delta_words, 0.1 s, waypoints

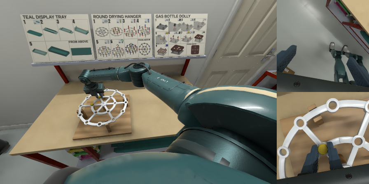R -280 464 475, -4 96 28, 99 0 12, 20. L -545 244 -27, 0 100 0, 79 0 61, 110. Base. Head -37 42. Camera 1406, 0 67 75, 100 0 0

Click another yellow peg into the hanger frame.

R right 1 up 2 tipaway 0 close 20 L down 1 B500501500 E504500
